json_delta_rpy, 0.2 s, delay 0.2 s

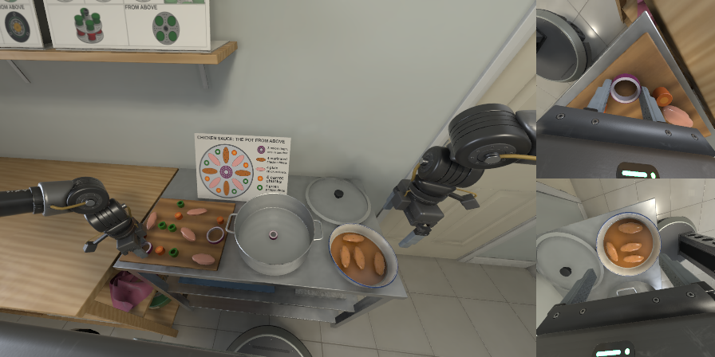R 439 -320 226, 0 0 -100, -100 2 0, 110. L 374 491 30, -1 0 -100, 80 60 0, 49. Base. Camera 132 9 665, 71 7 -70, 10 -99 0

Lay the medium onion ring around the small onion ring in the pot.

{"left": {"position": {"x": 3.6, "y": -14.0, "z": 21.2}, "grip": 0.39}}
